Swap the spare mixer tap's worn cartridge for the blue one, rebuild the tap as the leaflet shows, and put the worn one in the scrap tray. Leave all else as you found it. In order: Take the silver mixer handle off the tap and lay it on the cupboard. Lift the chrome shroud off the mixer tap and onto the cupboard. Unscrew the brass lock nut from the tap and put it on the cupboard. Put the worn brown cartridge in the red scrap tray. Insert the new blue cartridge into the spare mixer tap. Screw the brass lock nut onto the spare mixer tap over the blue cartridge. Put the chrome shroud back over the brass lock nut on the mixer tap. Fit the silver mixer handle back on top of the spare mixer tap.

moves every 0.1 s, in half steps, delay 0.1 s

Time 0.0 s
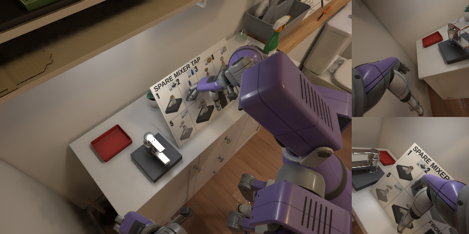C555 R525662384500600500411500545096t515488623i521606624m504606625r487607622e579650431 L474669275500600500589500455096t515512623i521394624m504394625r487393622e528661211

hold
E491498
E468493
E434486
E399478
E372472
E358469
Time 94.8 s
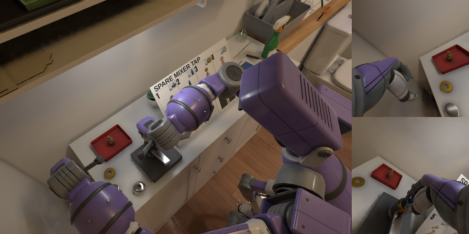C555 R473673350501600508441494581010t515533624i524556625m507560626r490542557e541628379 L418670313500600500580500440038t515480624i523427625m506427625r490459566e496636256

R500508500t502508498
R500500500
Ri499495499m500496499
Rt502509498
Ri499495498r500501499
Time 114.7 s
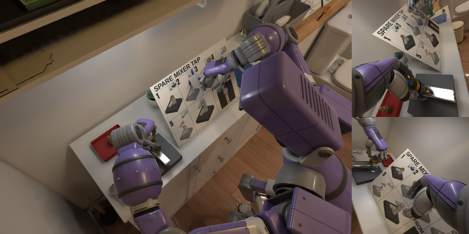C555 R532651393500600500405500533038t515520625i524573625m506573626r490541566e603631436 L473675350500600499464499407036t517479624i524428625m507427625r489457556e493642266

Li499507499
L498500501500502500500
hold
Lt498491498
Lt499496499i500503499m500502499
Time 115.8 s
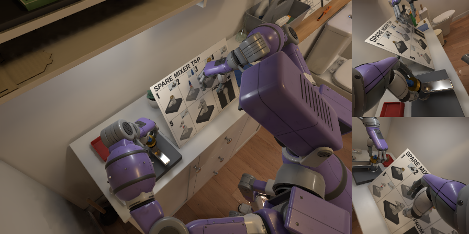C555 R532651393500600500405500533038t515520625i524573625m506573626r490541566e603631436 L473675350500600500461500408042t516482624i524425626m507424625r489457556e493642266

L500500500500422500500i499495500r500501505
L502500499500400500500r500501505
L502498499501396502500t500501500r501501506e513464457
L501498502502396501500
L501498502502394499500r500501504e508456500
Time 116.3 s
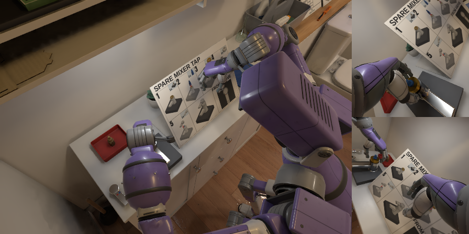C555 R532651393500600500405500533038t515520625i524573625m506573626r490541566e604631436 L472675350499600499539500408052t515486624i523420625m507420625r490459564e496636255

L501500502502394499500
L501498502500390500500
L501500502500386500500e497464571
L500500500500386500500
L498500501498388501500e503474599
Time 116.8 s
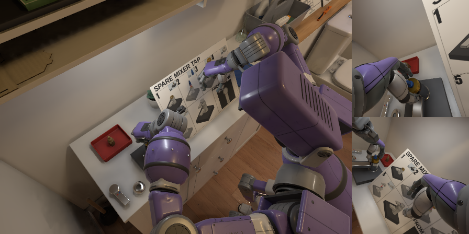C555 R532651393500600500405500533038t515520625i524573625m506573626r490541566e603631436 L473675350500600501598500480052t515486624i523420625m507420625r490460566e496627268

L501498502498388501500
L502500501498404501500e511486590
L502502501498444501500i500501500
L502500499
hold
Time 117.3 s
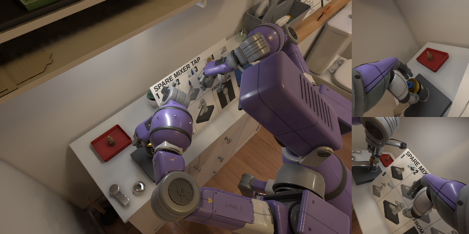C555 R532651393500600500405500533038t515520625i524573625m506573626r490541566e603631436 L473675350499600500590501543051t515486624i523420626m507420625r490460566e497624285

L500500500499500498500
L500500500
hold
Lt500495500i500505500m500504500
hold
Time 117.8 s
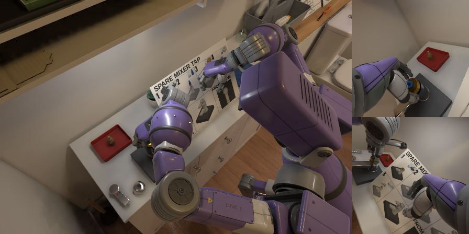C555 R532651393500600500405500533038t515520625i524573625m506573626r490541566e603631436 L473675350500600500590500543050t515486624i523421626m507421625r490460566e497624285

Lt500495500i500505500m500504500
Lt500496500i500505500m500504501
Lt500501500m500504501
Lm500504500
Lt500490498i500504499m500503498
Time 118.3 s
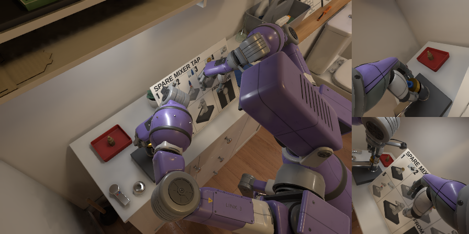C555 R532651393500600500405500533038t515520625i524573625m506573626r490541566e603631436 L473675350500600500590500543040t515483624i524428626m507428625r490460566e497624285

Lt501479496i499509498m499507497r500500497
L500500500500516500500t502472492i499513496m499510496
L498502501500558500500t502475494i499512497
L498502501500598500500i499513497m500510497r500500497
L498502499500616500500t502478495m500509498e494518396
L498502501500620500500t502480496i499511498m500507499r500500497
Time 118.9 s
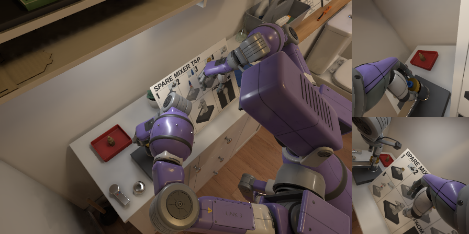C555 R532651393500600500405500533038t515520625i524573625m506573626r490541566e604631436 L473675350500600500600500498035t515480624i524429625m506429624r490460562e496626271

L498502501500618500500t501482496i499509498m500505499r500499497
L498502499502618499500t501485497i499507499m500504499e503538422
L498502499502610499500t500487498i499506499m500503499r500499497
L498502499502604499500t500488498r500499498
L498502501502602499500t499489498m500503499r500499498
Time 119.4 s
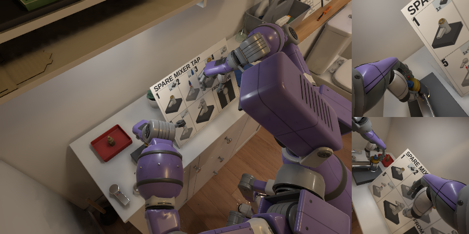C555 R532651393500600500405500533038t515520625i524573625m506573626r490541566e604631436 L473675350500600499552499414036t516480624i524429625m506429625r490458557e496635255

L498502499502602499500t499490498m500502499r500499499
L498502499500606500500t498490498r500499499
L498502499500612500500m500503499
L498502501501586498500t498489498i499509498m500505499
L498502501501542498500t498487498i499510498m500506499
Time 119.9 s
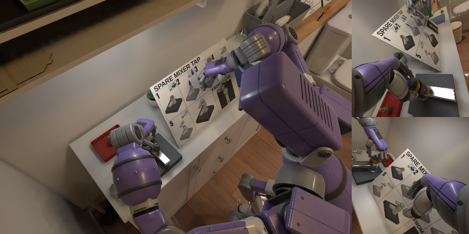C555 R532651393500600500405500533038t515520625i524573625m506573626r490541566e603631436 L473675350499600500463500407036t516479624i524428626m506428625r490457556e493643266

hold
Lm500505499
Lt499489498i499509498m500504499
Lt500495499i499504499m500502499
L498502501500498500500t500501500i500499500m500499500
L498502501500496500500t500501500i500499500
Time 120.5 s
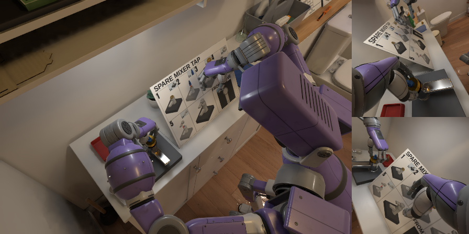C555 R532651393500600500405500533038t515520625i524573625m506573626r490541566e603631436 L473675350500600500455500411037t516480624i524427625m506428625r490457555e493643268

L499500498500496500500t500502500i500498500m500498500
L500500500500490500500t500502500i500498500m500498500
L500500500500482500500t500504500i500496500m500496500
L500500500498454501500t500505500i500494500m500494500r500502504
L499500498498418501500t499504500i500496500r500501505
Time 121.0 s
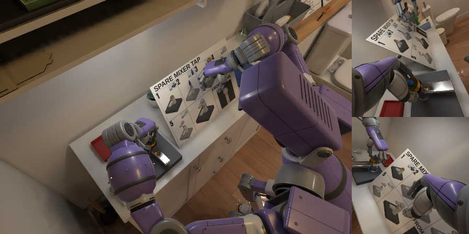C555 R532651393500600500405500533038t515520625i524573625m506573626r490541566e603631436 L472675350500600499471499404046t516484624i524422626m506423625r490457556e493643264

L502498499500398500500r500501505
L502498499502394501500r500501506e514464454
L501500502502392501500
L501500502502394499500r500501504
L501500502502392499500i499500500
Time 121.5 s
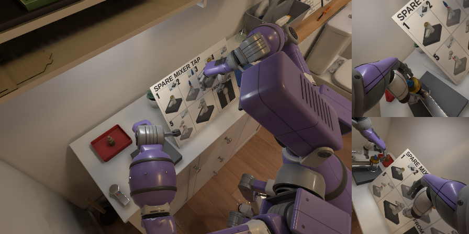C555 R532651393500600500405500533038t515520625i524573625m506573626r490541566e604631436 L473675350500600500559500419051t515486624i524420626m506420625r490459565e496635256

L500498500500390500500e497466555
L501500502500388500500
L501500502500388500500e501464591
L500500500498388501500
L500500500498386501500
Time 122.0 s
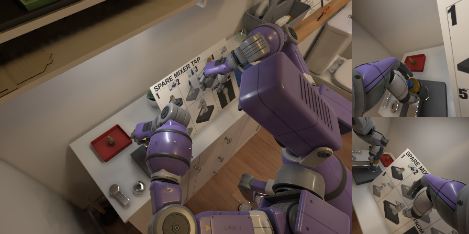C555 R532651393500600500405500533038t515520625i524573625m506573626r490541566e603631436 L472675350500600501600500504051t515486624i523420626m506420625r490460565e495627274

L502502499498412499500e511484584
L502500499498454499500
L502498499
L502500499498498501500
hold
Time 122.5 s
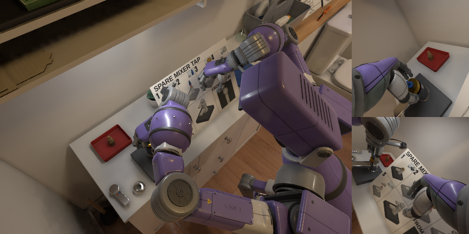C555 R532651393500600500405500533038t515520625i524573625m506573626r490541566e603631436 L473675350500600500590500543051t515486624i523420626m506420625r490460565e497625285

hold
Lt500495500i500505500m500504500
hold
Lt500495500i500505500m500504500
Lt500496500i500505500m500504500
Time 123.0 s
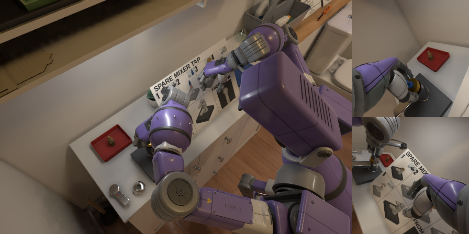C555 R532651393500600500405500533038t515520625i524573625m506573626r490541566e603631436 L473675350499600500590500543043t515482624i523425626m506424625r490460565e497625285

Lt500496500m500504500
Lt500500499i500501500m500501501
Lt501492498i500503499m500502499
Lt501481496i499508498m500507498r500500497
Lt502473493i499513497m500511496
Li499512497
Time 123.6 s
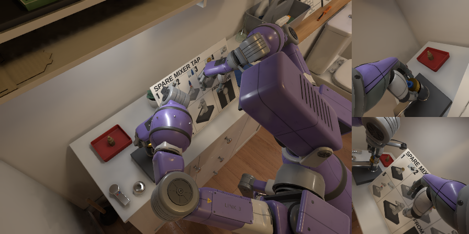C555 R532651393500600500405500533038t515520625i524573625m506573626r490541566e603631436 L473675350500600500590500543036t515479624i523429625m506428625r490460563e497625286

L498500499500524500500i499513497m500511497r500500497
L498502499500568500500t502477494i499512497m500510497
L498502499500604500500t502479495i499510498m500509498r500500497e492508405
L498502499500618500500t502482496i499509498m500507498r500499497
L498502499500618500500t501484497i499507499m500505499
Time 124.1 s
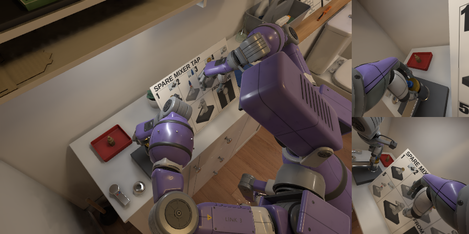C555 R532651393500600500405500532038t515520625i524573625m506573626r490541566e604631436 L473675350500600500596500473035t516479624i524430625m506429625r490459559e496627270

L499502498500618500500t500486497m500504499r500499497e502534412
L499502498500616500500t499487498i499506499r500499498
L498502499502608499500t499488498m500503499
L498502499502606499500t499489498i499506499r500499499
L498502499502604499500r500499499
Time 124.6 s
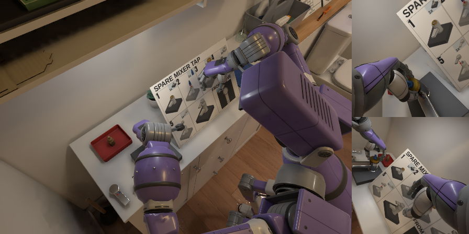C555 R532651393500600500405500533038t515520625i524573625m506573626r490541566e604631436 L473675350500600499541500409036t516479624i524429625m506428625r490458556e496636255

L496502499500604500500
L496502499500608500500
L498504499500610500500t498489498
L498502501501578498500i498508498m500504499
L498502501501532498500m500505499
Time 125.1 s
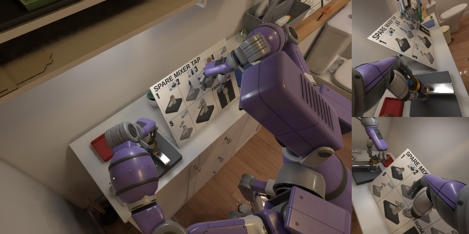C555 R532651393500600500405500533038t515520625i524573625m506573626r490541566e604631436 L473675350500600500457500410036t517479624i524428626m506428625r490457555e493644267

hold
Lt498488498
Lt498490498i499507499m500504499
Lt499496500i500503500m500502500
L498502501498498501500t500501500i500499500m500499500
L498502501498496501500t500501500i500499500m500499500
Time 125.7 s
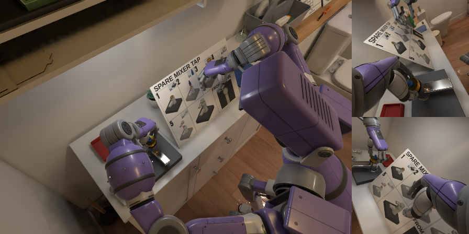C555 R532651393500600500405500533038t515520625i524573625m506573626r490541566e604631436 L473675350500600500455500411037t517480625i524427626m506427625r490457555e493644268

L498502501500496500500t500502500i500498500m500498500
L498500501500490500500t500502500i500498500m500497500
L500500500500478500500t500505500i499495500m500495500r500500501
L500500500501446502500t499505500i499494500m500495500r500501505
L499500498501412502500i500496500
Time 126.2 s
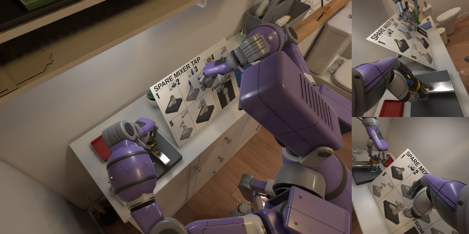C555 R532651393500600500405500533038t515520625i524573625m506573626r490541566e604631436 L472675350500600499474499404048t516484624i523422626m506422625r490457557e493643263

L501500498500396500500t499502500r500501505
L502500499502392499500r500501505
L502500501502392499500r500501505e508462485
L502498501502394499500r500501504
L501498502500392500500
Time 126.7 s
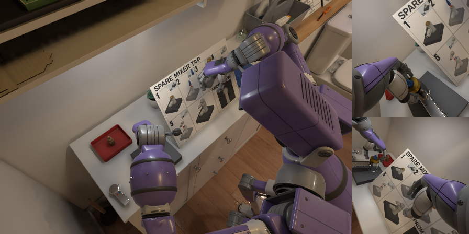C555 R532651393500600500405500533038t515520625i524573625m506573626r490541566e604631436 L473675350500600500561500421051t516486624i524420626m506420625r490459565e496636256

L500500500500386500500e496464561
L499500502501388502500
L500500500501388502500e500468589
L501498502500386500500
L500500500498386499500e513470604
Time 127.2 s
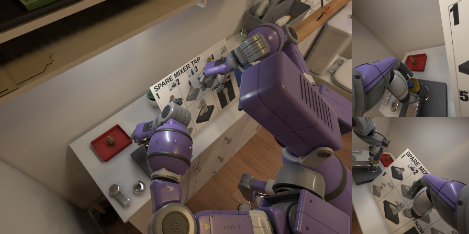C555 R532651393500600500405500533038t515520625i524573625m506573626r490541566e603631436 L472675350500600501600500507051t516486624i524420626m506420625r490459566e495628275

L502500501498416499500e516470581
L502498499498460501500
hold
hold
Lt499499500i500502500m500501500
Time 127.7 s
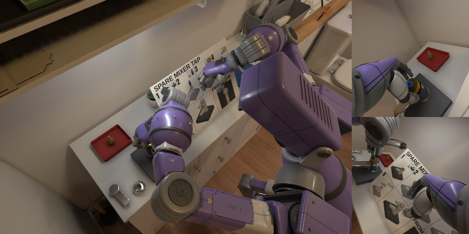C555 R532651393500600500405500533038t515520625i524573625m506573626r490541566e603631436 L473675350500600501590500543051t516486624i524420626m506420625r490459566e497624285

Lt499495500i500505500m500505500
Li500505500
Lt500495500i500506500m500505500
Lt500496500i500505500m500505500
Lt501495499i499503499m500502499
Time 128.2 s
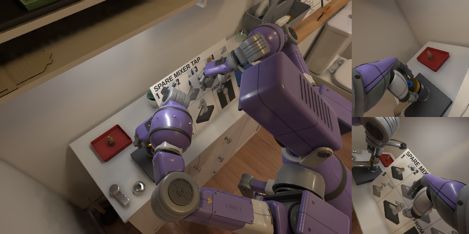C555 R532651393500600500405500533038t515520625i524573625m506573626r490541566e603631436 L473675350500600500590500543040t515482625i524427626m506427625r490459566e497624285

Lt501484497i499507498m500506498r500500498
Lt501482496i499507498m500506498r500500497
Lt501480496i499508499m500507498
L498500499500532500500t502479495i499509498m500508498r500500497
L498502499500578500500t501480495r500500497
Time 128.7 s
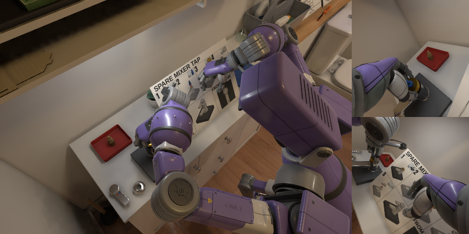C555 R532651393500600500405500533038t515520625i524573625m506573626r490541566e603631436 L473675350500600500593500536036t515479624i523429625m506428624r490459563e497625284

L498502499500608500500t501479495i499510498m500510498e491514401
L498502499500616500500t501481495m500508498r500499497
L498502499500618500500t500482496i499508498e501526400
L499502498500620500500t500483497i500507499m500506499r500499497
L499502498502614499500t499484497r500499497
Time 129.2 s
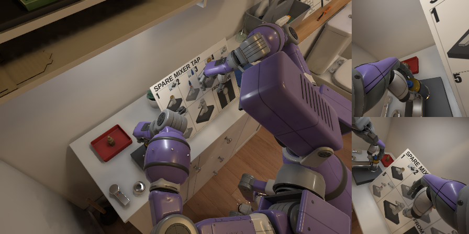C555 R532651393500600500405500533038t515520625i524573625m506573626r490541566e604631436 L473675350500600499575500434036t516479624i524429625m506429625r490458558e496630260

L498502499502610499500t499486497i499507499
L498502499502604499500t499488498i499506499m500506499r500499498
L498502499500602500500t498489498i499505499m500505498
L498502499500606500500t498490498m500504498
L498502499499610498500t498491498
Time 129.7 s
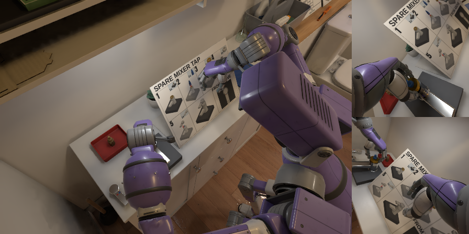C555 R532651393500600500405500533038t515520625i524573625m506573626r490541566e604631436 L473675350499600499503499400036t516479624i524428625m506428625r490457555e495640258

L498502499501606498500t498492499m500504499
L498502501502570499500t498490498i499507499m500506499
L498502501502528499500t498488498i499508499m500507499
Lt498487497
hold
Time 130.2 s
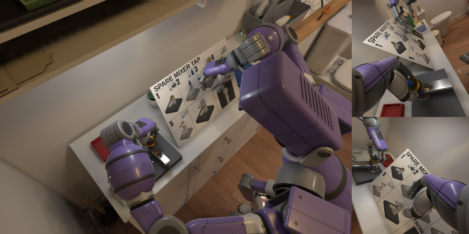C555 R532651393500600500405500533038t515520625i524573625m506573626r490541566e603631436 L473675350500600501454501411036t516479624i524428626m506428625r490457555e493644267

Lt498492499i500505499m500505499
L498500499498498501500t500498500i500502500m500501500
Lt500501500i500499500m500499500
L498500501500496500500t500501500i499498500m500499500
L498502501500494500500t500502500i499498500m500498500
L500500500500488500500t500503500i500498500m500498500
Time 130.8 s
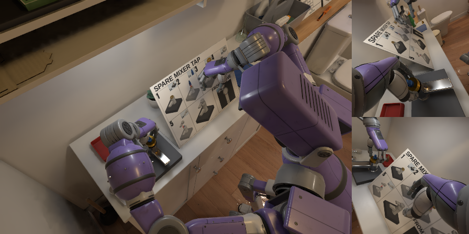C555 R532651393500600500405500533038t515520625i524573625m506573626r490541566e603631436 L473675350500600500456500410040t516481624i524426626m506426626r490457555e493644267

L500500500500474500500t500506500i500493500m500494500r500501502
L500500500500440500500t499505500r500501505
L499500498500408500500t499503500i500496500r500501505
L502498499500398500500r500501505e514470446
L502498499502396499500r500501505
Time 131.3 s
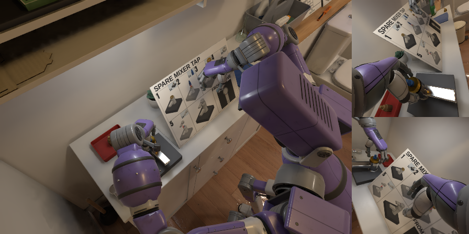C555 R532651393500600500405500533038t515520625i524573625m506573626r490541566e603631436 L472675350500600499504499400052t515486625i524419626m506420626r490458560e495640257

L502500501502396499500r500501505
L502500501500394500500e504460513
L501500502500392500500
L501498502501388502500
L501500502501388502500e496470582
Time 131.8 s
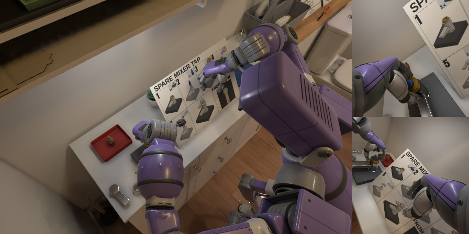C555 R532651393500600500405500533038t515520625i524573625m506573626r490541566e603631436 L473675350501600500583500444052t515486624i524420626m506420626r490460566e495632262

L501500502500388500500
L498500501498388499500e504478605
L500500500498388499500e511478605
L502498499498424501500
L502500499498464501500e508488535
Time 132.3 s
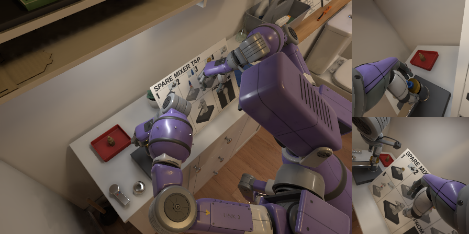C555 R532651393500600500405500533038t515520625i524573625m506573626r490541566e603631436 L472675350500600501593500536052t515486624i524420626m506420626r490460566e496626284

hold
hold
Lt500498500i500502500m500502500
Lt500495500i500506500m500506500
hold
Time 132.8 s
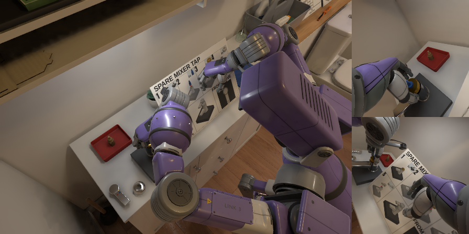C555 R532651393500600500405500533038t515520625i524573625m506573626r490541566e604631436 L472675350500600500590500543048t515485625i524422626m506422626r490460566e497625285

Lt500495500i500506500m500506500
Lt500498499i500503499m500502499
Lt501488498i499507498m500506498r500500499
L500500500t502476494i499511497m500510496r500500497
Lt502470492i498513497m499512496
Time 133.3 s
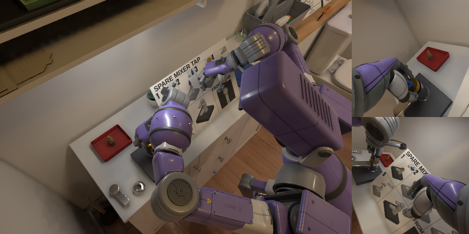C555 R532651393500600500405500533038t515520625i524573625m506573626r490541566e604631436 L473675350500600500590500543036t515480624i524429625m506429624r490459565e497625285

L500500500500502500500t502472492r500500497
L498500499500536500500t503473493i498513497m499512497r500500497
L498500499500580500500t503476494i499512497m500511497
L498502499500608500500t502479495i500511498m501509498r500499497e493512400
L498502499500618500500t501482496i500508499m501507498r500499497
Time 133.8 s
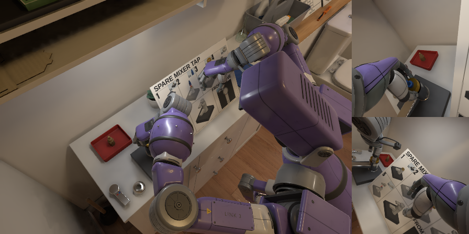C555 R532651393500600500405500532038t515520625i524573625m506573626r490541566e604631436 L473675350500600500600500498035t516480624i523430625m506430625r490459560e496627274

L499502498500620500500t500484497i499507499m500505499
L499502498500620500500t499487498i499506499m500504499r500499497e503534416
L499502498502616499500t499489498i499505499m500503499
L499502498502610499500t498490498
L498502499502604499500t498491498r500499499
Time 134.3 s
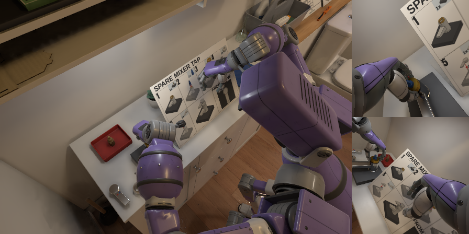C555 R532651393500600500405500533038t515520625i524573625m506573626r490541566e603631436 L473675350500600500544500410036t516480624i524428625m506429625r490458556e496635255

L498502499500600500500
L498502499500604500500t498488498i499508499m500506499
L498502499499612498500t498487497i499509498m500506498
L498502499501602498500m500507498
L500502500501564498500t498488498
